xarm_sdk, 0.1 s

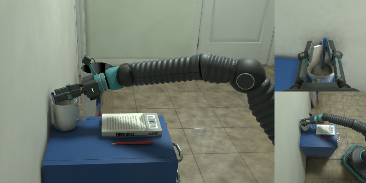R 805 386 119, 59 76 -25, 79 -61 0, 32. Camera -9 985 610, 57 -70 -43, -77 -64 3
arm.set_servo_cartesian([805.0, 386.2, 119.5, 179.5, -75.2, 52.6])
arm.set_gripper_position(281)

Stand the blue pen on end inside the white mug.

arm.set_servo_cartesian([798.3, 377.9, 129.2, 179.5, -75.2, 52.6])
arm.set_gripper_position(520)
